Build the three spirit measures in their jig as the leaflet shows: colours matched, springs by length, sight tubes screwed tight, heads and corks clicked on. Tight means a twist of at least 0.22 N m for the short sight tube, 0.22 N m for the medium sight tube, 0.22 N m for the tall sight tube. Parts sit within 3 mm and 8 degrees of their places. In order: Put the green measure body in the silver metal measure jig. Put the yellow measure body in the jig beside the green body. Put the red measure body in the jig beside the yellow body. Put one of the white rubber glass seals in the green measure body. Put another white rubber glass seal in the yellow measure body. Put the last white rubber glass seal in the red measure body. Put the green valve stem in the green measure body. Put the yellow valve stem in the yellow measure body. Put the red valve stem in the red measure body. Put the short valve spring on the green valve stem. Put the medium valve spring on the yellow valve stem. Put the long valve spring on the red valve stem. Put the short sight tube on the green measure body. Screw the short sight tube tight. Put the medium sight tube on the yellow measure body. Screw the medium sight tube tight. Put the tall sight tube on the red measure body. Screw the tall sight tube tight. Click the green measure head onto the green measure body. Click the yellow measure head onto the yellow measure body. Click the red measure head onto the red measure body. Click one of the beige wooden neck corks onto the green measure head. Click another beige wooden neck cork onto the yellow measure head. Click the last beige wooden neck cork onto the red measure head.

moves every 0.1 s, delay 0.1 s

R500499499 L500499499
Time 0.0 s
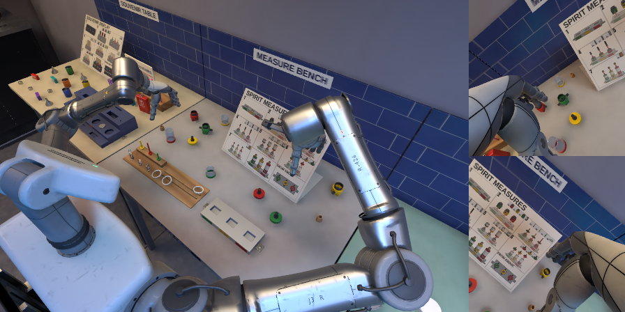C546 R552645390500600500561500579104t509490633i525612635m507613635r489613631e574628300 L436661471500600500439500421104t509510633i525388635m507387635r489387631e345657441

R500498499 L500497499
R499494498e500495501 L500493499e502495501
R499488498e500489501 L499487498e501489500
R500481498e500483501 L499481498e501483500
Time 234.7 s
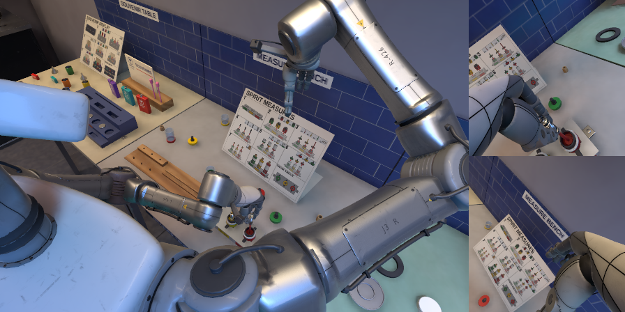C546 R538597398500600500536500593104t509490633i525612635m507613635r489613631e585581318 L516687367502600494422498437001t516462635i517438636m507453577r489456568e414663379

L499510500
L498516498
L498522498
L498524499
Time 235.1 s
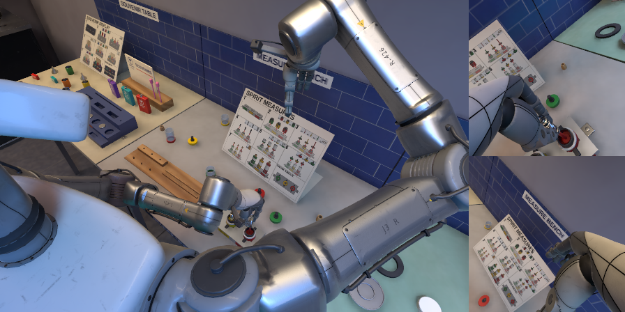C546 R538597398500600500536500593104t509490633i525612635m507613635r489613631e585581318 L516693367502600494422498437001t516462635i517438636m507453577r489456568e413665378

L498523500
L499520500e496503497
L499512499
hold
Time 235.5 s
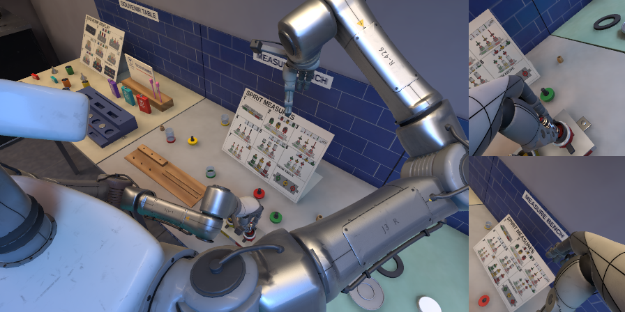C546 R538597398500600500536500593104t509490633i525612635m507613635r489613631e585581318 L516702367502600494422498437001t516463635i517438636m507453577r489456568e411667376

L498500499
hold
hold
hold
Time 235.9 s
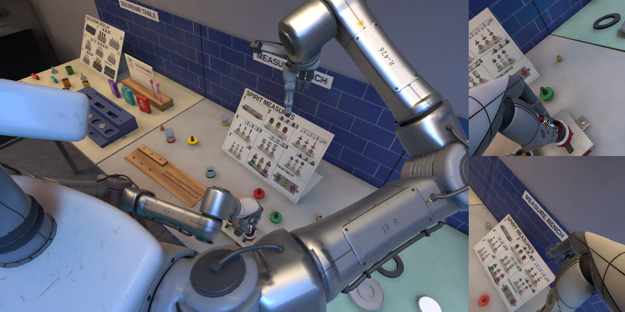C546 R538597398500600500536500593104t509490633i525612635m507613635r489613631e585581318 L516703367502600494422498437001t516463635i517438636m507453577r489456568e410668375

hold
L498499500
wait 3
Lt500498499i500502499
Lt500501500i500501500
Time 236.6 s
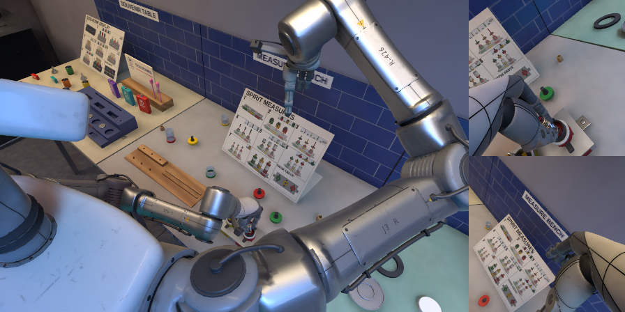C546 R538597398500600500536500593104t509490633i525612635m507613635r489613631e585581318 L516703367502600494422498437001t516463635i517438636m507453577r489456568e410668375

Li500499500
Li500499500
Lt500501500i500498500
hold
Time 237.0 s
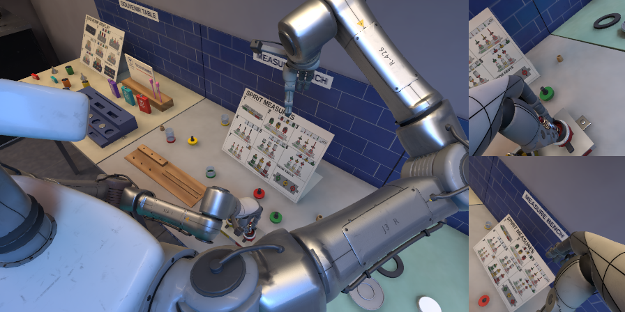C546 R538597398500600500536500593104t509490633i525612635m507613635r489613631e585581318 L516703367502600494422498437003t516464635i517437636m507453577r489456568e410668375

Lt499505500i499495500
Lt499507500i499492500m500500502r500500502
hold
Lm500500502r500500503
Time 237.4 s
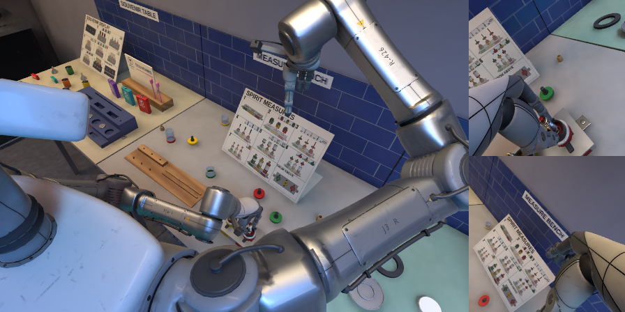C546 R538597398500600500536500593104t509490633i525612635m507613635r489613631e585581318 L516703367502600494422498437010t515468635i516432636m507453577r489456568e410668375

Li500498499
Lm500500501
hold
hold
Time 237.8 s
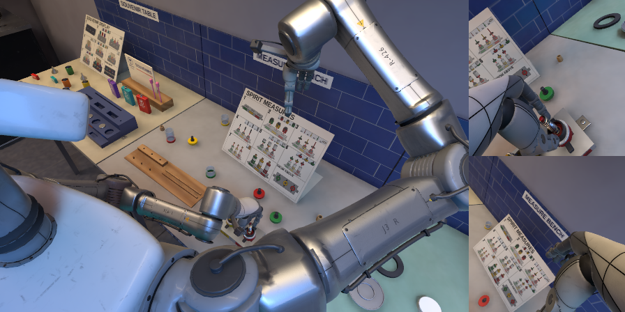C546 R538597398500600500536500593104t509490633i525612635m507613635r489613631e585581318 L516703367502600494422498437015t515471635i516428635m507453580r489456571e410668375

L498494499
L498485499
L499476499
L500470500
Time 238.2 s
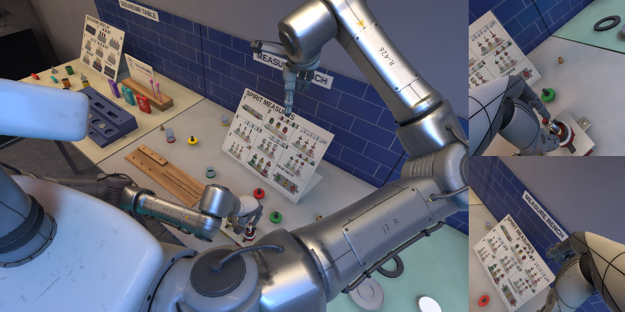C546 R538597398500600500536500593104t509490633i525612635m507613635r489613631e585581318 L516699367502600494422498437015t515471635i516428635m507453580r489456571e410667376

L499470500
L499474500e508490509
L499482499
hold
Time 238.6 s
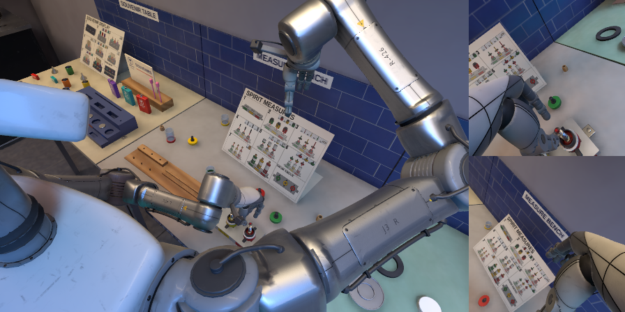C546 R538597398500600500536500593104t509490633i525612635m507613635r489613631e585581318 L516688367503600494422498437015t515471635i516428635m507453580r489456571e413664378

L498497499
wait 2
Li500498501m500500501
Lt498509501i500488502m499500509
Lt496522502i502476503m498485537
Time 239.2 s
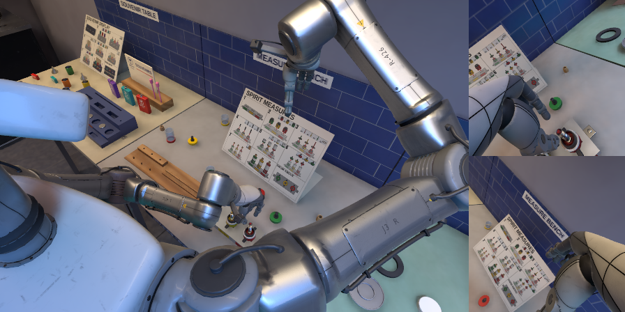C546 R538597398500600500536500593104t509490633i525612635m507613635r489613631e585581318 L516687367502600494422498437016t515472635i517426636m507453581r489456571e414663379

Lt495529500i506468500m498456550
Lt496528497i508475497m500444540
Li507486497m502454517
Lt499509498m502475502
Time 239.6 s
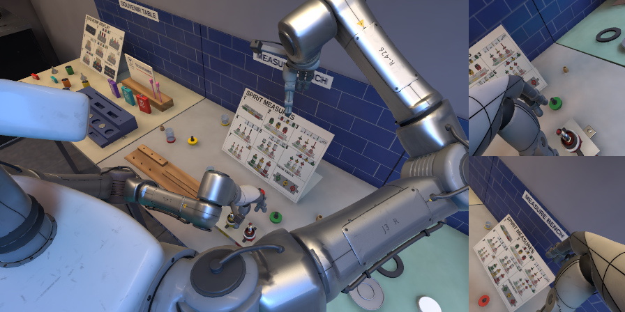C546 R538597398500600500536500593104t509490633i525612635m507613635r489613631e585581318 L516687367502600494422498437090t509505635i523393636m505405635r489456571e414663379

Lm501489499
hold
L496500505t501495500i500503500m500505500
L491500515t501492500i500506500m500509500
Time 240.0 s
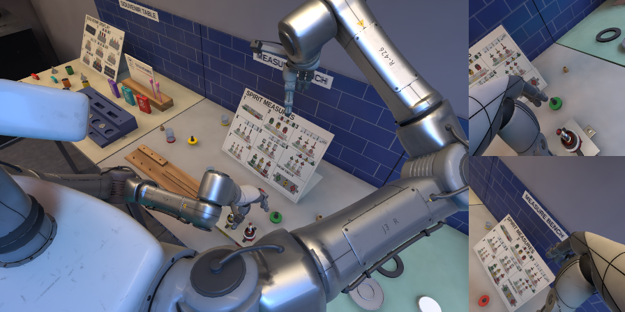C546 R538597398500600500536500593104t509490633i525612635m507613635r489613631e585581318 L516687367502600494422498437104t509510633i526388635m507388635r489456571e414663379

L484501528t502490500i500509500m500511500
L479501539501500500500t502490500i500509500m500511500
L475502546t502490500i500510500m500511500
L473502549502500501500t502490500i500510500m500511500e468487519
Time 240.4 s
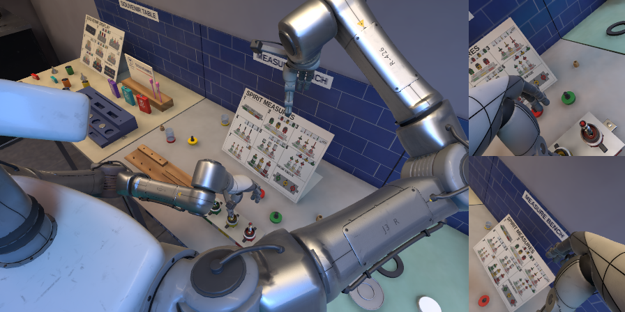C546 R538597398500600500536500593104t509490633i525612635m507613635r489613631e585581318 L510688380502600495422498437079t511497633i526400635m507403635r489456571e406662383

L473502549t501494500i500510500m500505500e468485518
L473502550t501495500i500505500m500504500e469485516
L473502550501499500500t500498500i500501500m500501500e471487513
L473502550502499500500t500497500i499500500m500502500r500500499e473486512
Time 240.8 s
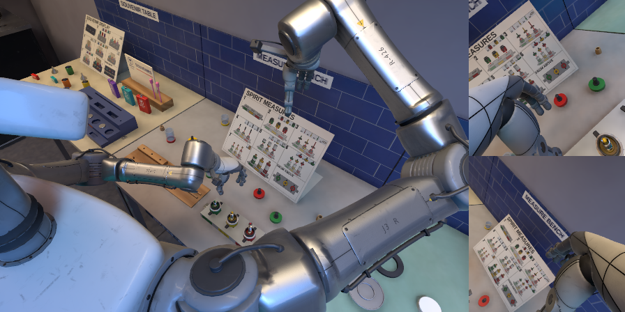C546 R538597398500600500536500593104t509490633i525612635m507613635r489613631e585581318 L499689401501600496422498437061t512488633i526410635m507411635r489456571e393656390

L473501549t500499501i500502500r500501500
L473502550501500500500t500497500i500502500
L473502549501500500500t500497500m500501500r500500499
L473502550502500500500t500499500r500499500
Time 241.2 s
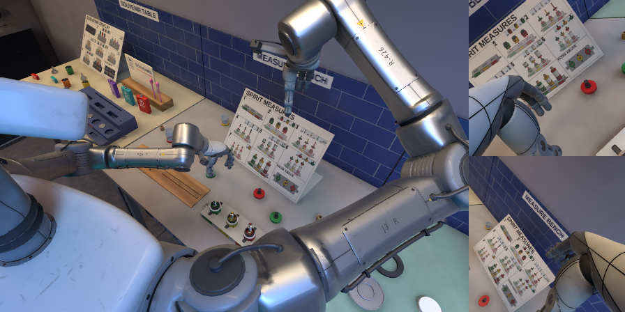C546 R538597398500600500536500593104t509490633i525612635m507613635r489613631e585581318 L489690422500600498422499437057t513486634i525412635m507412635r489457571e382651395

L476507545t500501500i500501500r500500501
L480515536501499500500r500500501
L487522523501499500500
L493524510
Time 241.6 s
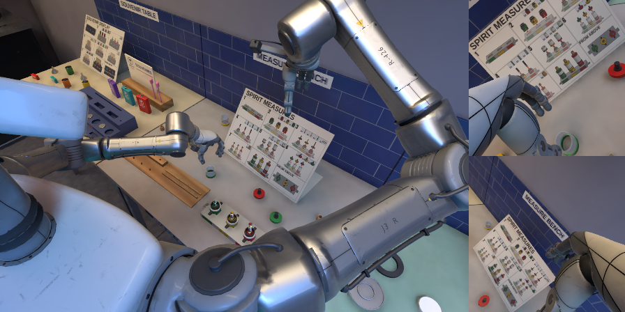C546 R538597399500600500536500593104t509490633i525612635m507613635r489613631e585581318 L480695440500600499423499437057t513486634i525412635m507413635r489457571e376646397

L498519501
L500509498501500500500
hold
hold
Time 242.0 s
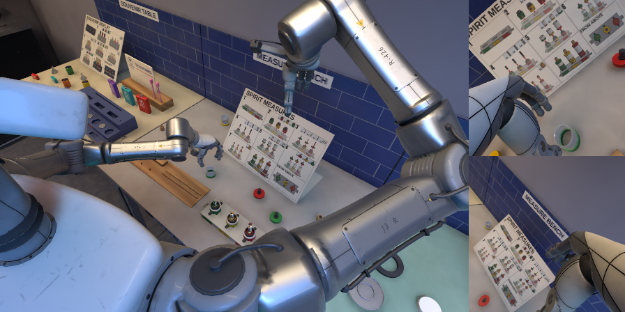C546 R538597398500600500536500593104t509490633i525612635m507613635r489613631e585581318 L479701441500600500423500437057t513486634i525412635m507413635r489457571e376649395

hold
L499507497
L499516496
L498521496
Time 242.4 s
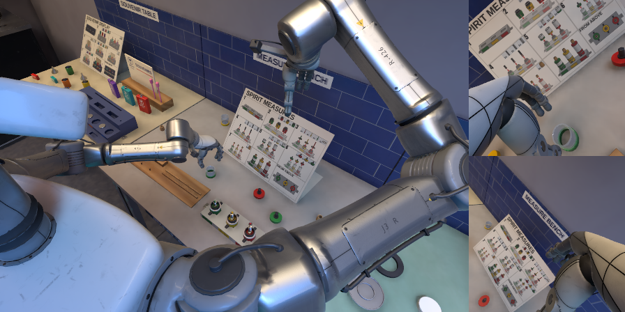C546 R538597398500600500536500593104t509490633i525612635m507613635r489613631e585581318 L479703441500600500423500437057t513486634i525412635m507413635r489456571e376650395

L498521497
L499519498e504506496
L499516499
L499508499
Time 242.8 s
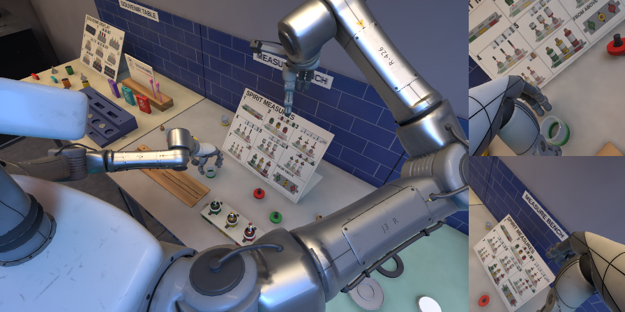C546 R538597398500600500536500593104t509490633i525612635m507613635r489613631e585581318 L479712440500600500423500437057t513486634i525412635m507413635r489456571e377654392

L499503499
hold
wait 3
Lt501497500i500503500m500503500
Lt501495500i500505500m500505500
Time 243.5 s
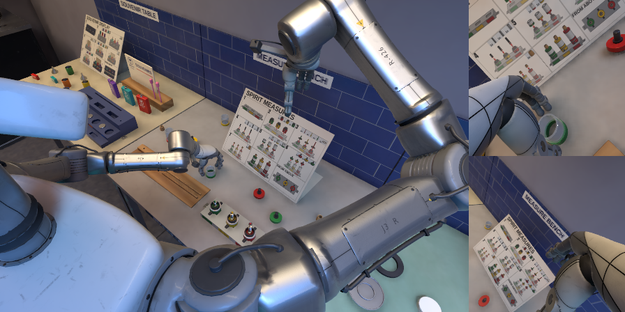C546 R538597398500600500536500593104t509490633i525612635m507613635r489613631e585581318 L479714440500600500423500436057t513486634i525413635m507413635r489456571e377654392

Li500505500m500505500
Lt501496500i500505500m500505500
Lt501496500i500505500m500505500
Li500505500m500505500
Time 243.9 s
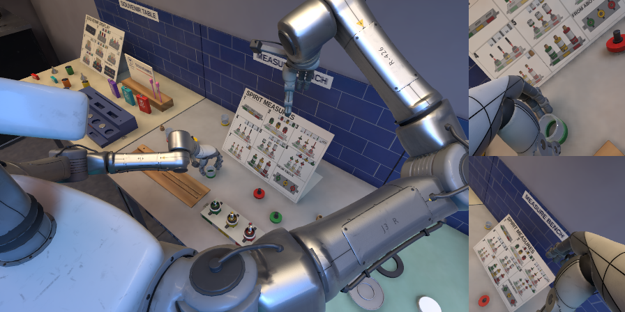C546 R538597398500600500536500593104t509490633i525612635m507613635r489613631e585581318 L479714440500600500423500436045t514480634i525419635m507419635r489456571e377654392

Lt500497500i500505500m500505500
Lt500497500i500505500m500505500
Lt501497500i500505500m500505500
Lt500501500i500505500m500499500
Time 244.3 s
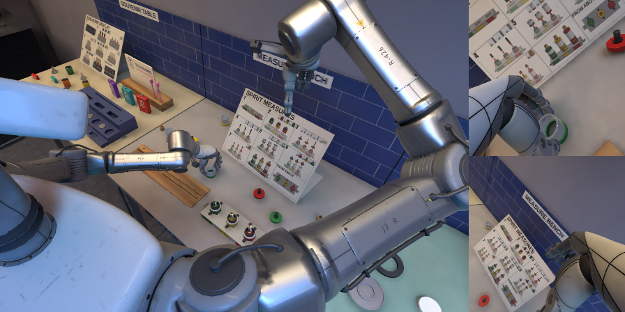C546 R538597398500600500536500593104t509490633i525612635m507613635r489613631e585581318 L479714440500600500423500436036t514478634i525425636m507425636r489456571e377654392

Lt500495499i500502499m500502499
Lt501485497i499505498m500506497r500500497
Lt502478496i499508498m500510497
Lt501484497i499507498m500507498r500500497
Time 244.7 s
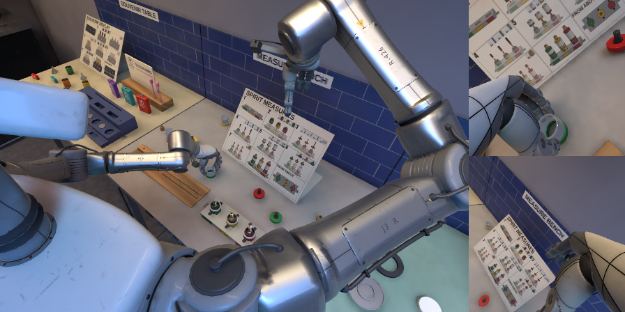C546 R538597398500600500536500593104t509490633i525612635m507613635r489613631e585581318 L479714440500600500423500436034t514476634i526426635m507426635r489456570e377654392

L499495499t501485497i499508498m500508498r500500497
L499487499t501485497i499509498r500500497
L499482499t501484496m500509497r500500497
L500481499t501483496r500499497
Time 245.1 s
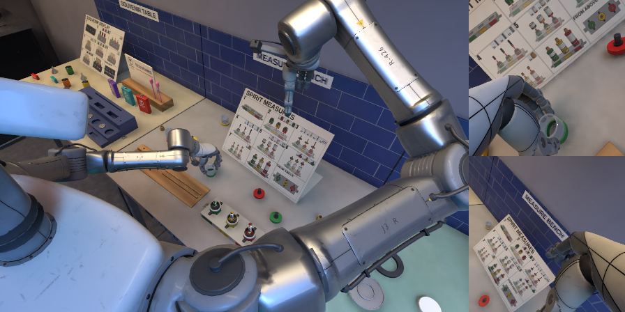C546 R538597398500600500536500593104t509490633i525612635m507613635r489613631e585581318 L479711440500600500423500436033t514476634i526426635m507426635r489456566e377654392

L500486499t501483496r500499497
L499492499t501482496r500499497
Lt501482496i498509498m499509497
Lt501481496m499510497r500499498
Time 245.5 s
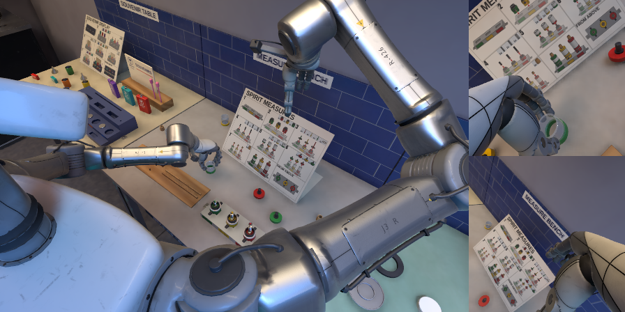C546 R538597398500600500536500593104t509490633i525612635m507613635r489613631e585581318 L479706440500600500423500436033t514476634i526426635m507426635r489455562e376652394

Lt501481496i498510498
L499493498t501480495i499510497r500498499
L500482496t501480495
L501471488500498500500t501479494i499510497
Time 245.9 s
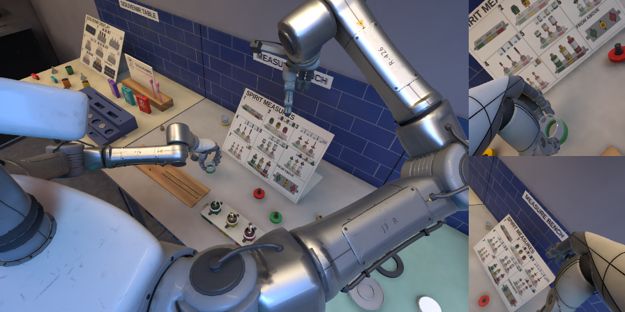C546 R538597399500600500536500593104t509490633i525612635m507613635r489613631e585581318 L479704440500600500423500436033t514476634i526427635m506426635r489453560e376651394

L504465475500495500500t502479494m500510496
L506469460500492500500t502478494i498511497m500511496e504503498
L508478449500490500500t501478494e509511493
L509486444499489501500t501478494
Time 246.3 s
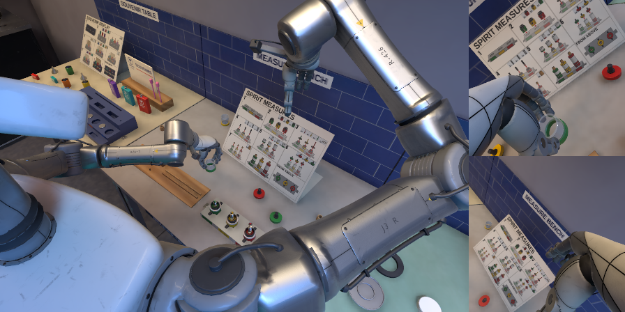C546 R538597398500600500536500593104t509490633i525612635m507613635r489613631e585581318 L481692428500600500428501430033t514476634i526427635m506426635r489453560e375651394

L509490443499488501500t501478494
L509491443500488501500t501478494
L509491442500488501500t501478494
L508499450499490501500t501478494e525518484
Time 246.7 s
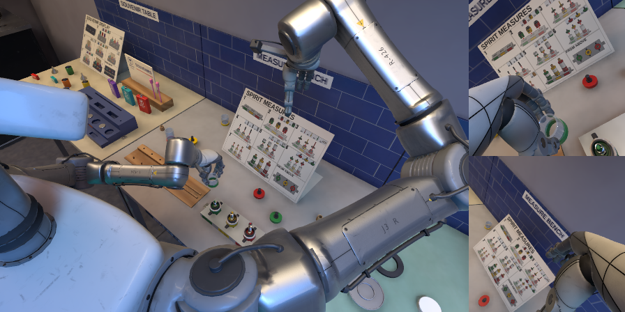C546 R538597398500600500536500593104t509490633i525612635m507613635r489613631e585581318 L484688406500600500441500419033t514476634i526427635m506426635r489453560e381659388

L505513464499493501500t501478494
L502524480t501478494
L500526492500499500500t501478494
L499519498t501478494
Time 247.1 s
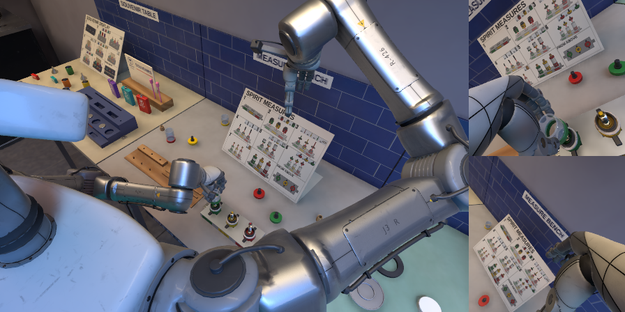C546 R538597398500600500536500593104t509490633i525612635m507613635r489613631e585581318 L486694393499600500448500414033t514476634i526427635m506426635r489453560e388666381

L498509499t501478494
L499501499500500500500t501478494
L499499499t501478494
Lt501478494
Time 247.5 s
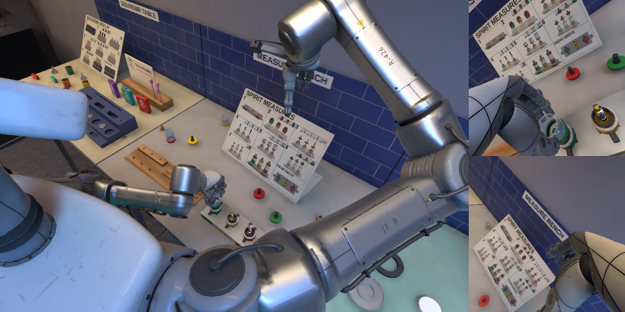C546 R538597398500600500536500593104t509490633i525612635m507613635r489613631e585581318 L486697393500600500448500414033t514476634i526427635m506426635r489453560e387668379

L499501499t501478494
L499504498t501478494
L499505498501500501500t501478494
L498505499t501478494
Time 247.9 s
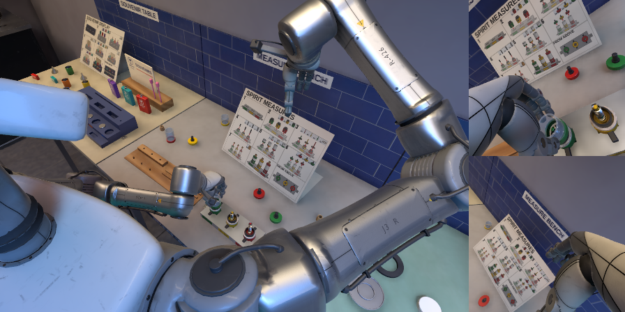C546 R538597398500600500536500593104t509490633i525612635m507613635r489613631e585581318 L486699393499600500448500414033t514476634i526427635m506426635r489453560e387668379

L498504499t501478494
Lt501478494
Lt501478494
Lt501478494
Lt501478494
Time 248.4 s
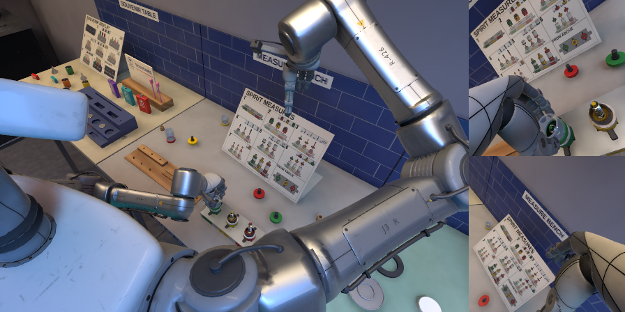C546 R538597398500600500536500593104t509490633i525612635m507613635r489613631e585581318 L486700393499600501448500414033t514476634i526427635m506426635r489453560e387668378

L499499500500503500500t501478494
L499499500500510500500t501478494
L499500499500519500500t500478494e484486516
L499500499500528499500t500478494
L499500500499538499500t500478494
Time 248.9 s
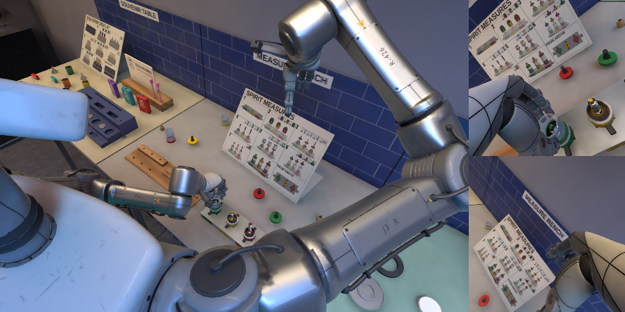C546 R538597398500600500536500593104t509490633i525612635m507613635r489613631e585581318 L486700393498600501437500422033t514476634i525427635m506426635r489453560e384666381

L498500500499548500500t500478494
L498500500499554500500t500478495e480443543
L499500499499557499500t500478495
L498500500498555499500t500478495
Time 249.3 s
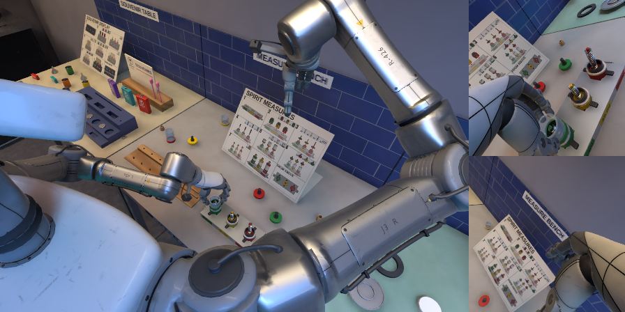C546 R538597398500600500536500593104t509490633i525612635m507613635r489613631e585581318 L486700392498600502403499475033t514476634i525427635m506427635r489453560e375650395

L498500501498551500500t500478494i499510498m500510497
L498500502498548500500t500477494e534436529
L498500502499547500500t500478494
L499500501499547500500t500479494i498511497
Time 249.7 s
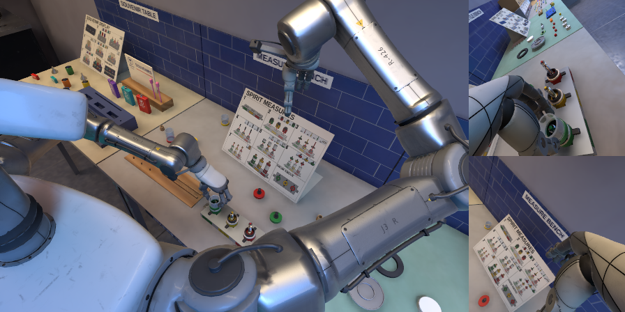C546 R538597398500600500536500593104t509490633i525612635m507613635r489613631e585581318 L486700393500600502412499547033t514475634i526426635m507426635r489453560e382622410

L499500500499550501500t500479495
L499500500499554501500t500479495
L499500499499557501500t500479494
L499500499500558501500t500479494e560500490
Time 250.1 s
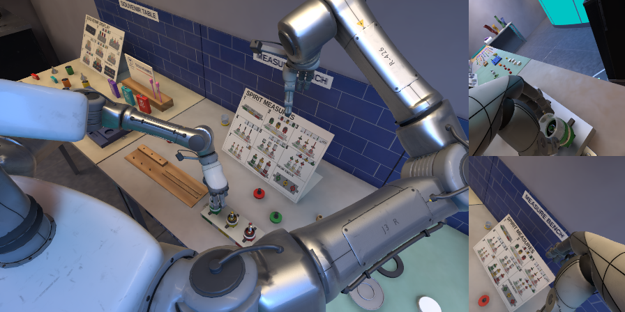C546 R538597398500600500536500593104t509490633i525612635m507613635r489613631e585581318 L486700393502600501463499593033t514475634i526426635m507426635r489453560e398618411

L499500499500558501500t500479494
L500500500501558501500t500479494
L499500500501557501500t500479494e550494484
L499500500501557501500t500479495
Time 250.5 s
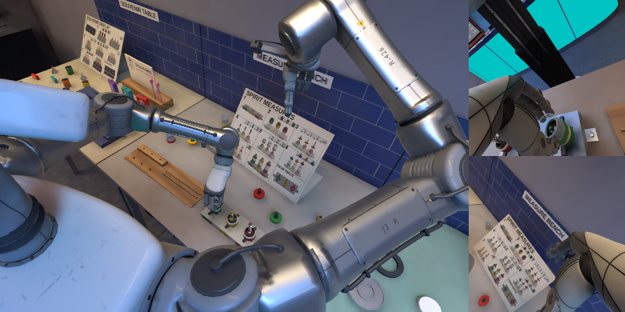C546 R538597398500600500536500593104t509490633i525612635m507613635r489613631e585581318 L486700392502600499542500591033t514475633i526426635m506426635r489453560e419618407

L499500500502557501500t500479495
L500500499502557501500t500479495e529492488
L500500500501558500500t500479494
L500500500501557500500t500479494
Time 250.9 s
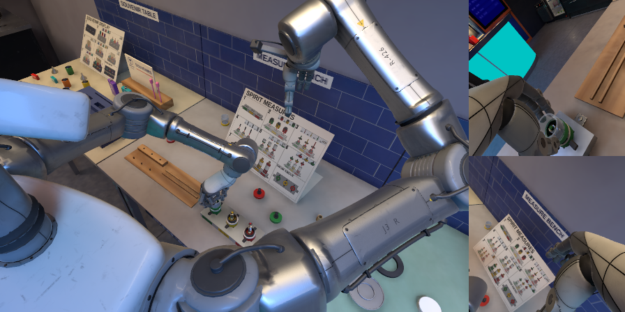C546 R538597398500600500536500593104t509490633i525612635m507613635r489613631e585581318 L486700393501600498595500532033t514475634i526426635m506426635r489453560e433614402

L499500499501542500500t500479494
L499500498501520500500t499479494
Lt499479494
Lt499479495
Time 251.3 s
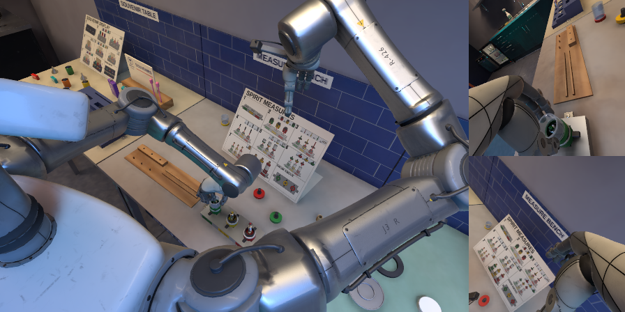C546 R538597398500600500536500593104t509490633i525612635m507613635r489613631e585581318 L486700393500600498597500475033t514475633i526426635m506426635r489453560e436611401

Lt499481496i499510498m500510497
Lt500491499i499505499m500504499
Lt500500499i499500500m500500501
Lt500500499i500499500m500499500
Lt500501500
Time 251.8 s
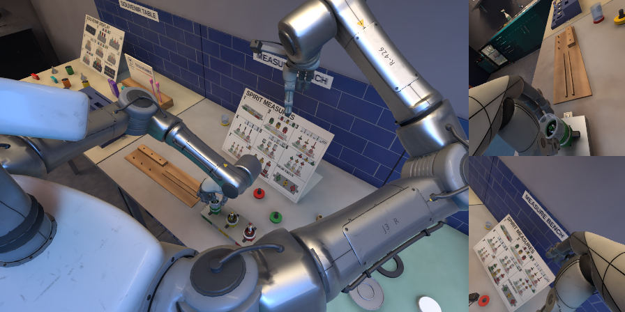C546 R538597398500600500536500593104t509490633i525612635m507613635r489613631e585581318 L486700393500600499597500475035t514477633i525425635m506425636r489453560e436611401

Li500499500m500499499
Lt500502500i500498500m500499500
Lt499505500i500493500m500493500r500501502
Lt499506500i500491500m500490500r500502505
Lt499504501i500494500m500493500r500501506
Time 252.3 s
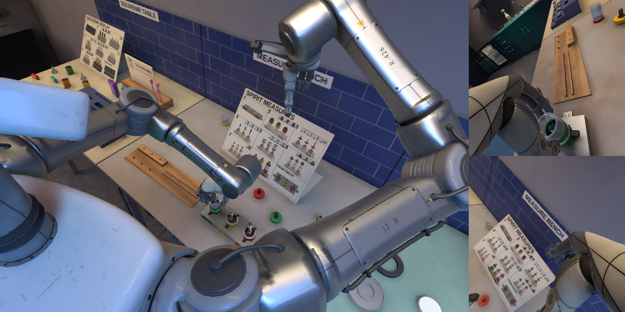C546 R538597398500600500536500593104t509490633i525612635m507613635r489613631e585581318 L486701392500600498597500475045t514481633i526419636m506420635r489454561e436611401

Lr500501506
Lr500501505
Lr500502504
L499499500501500500500
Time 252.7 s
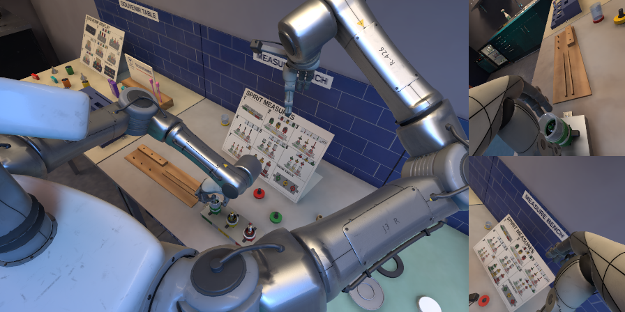C546 R538597398500600500536500593104t509490633i525612635m507613635r489613631e585581318 L486701392500600498597500475052t513484634i526415636m506415635r489456569e436611401

L499499500502499500500
L498499500501484500500r500500501
L498499500501463500500e498507499
L498499500500448500500
